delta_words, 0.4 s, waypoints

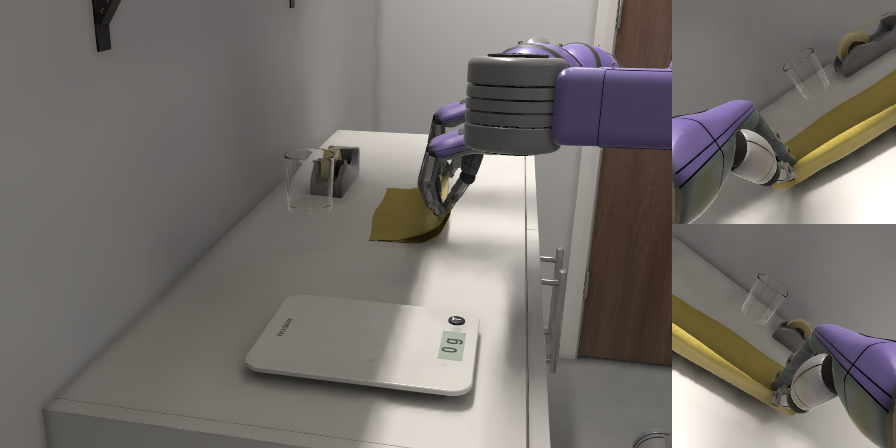R 184 335 1230, -20 98 3, -97 -20 16, 0, tips 15 38 125, 23 50 126, 4 47 125, -13 47 122. L 151 334 1029, -20 98 3, 97 20 -16, 0, tips 14 -40 125, 21 -51 126, 4 -51 126, -12 -47 122. Camera 389, 0 33 94, 100 0 0

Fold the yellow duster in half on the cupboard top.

R right 32 down 29 near 7 ccw 1 tipleft 1t500515495i498490496m500497498r500501500 L right 32 down 30 near 5 tipaway 0t502484494i499510496m501504497r500499500
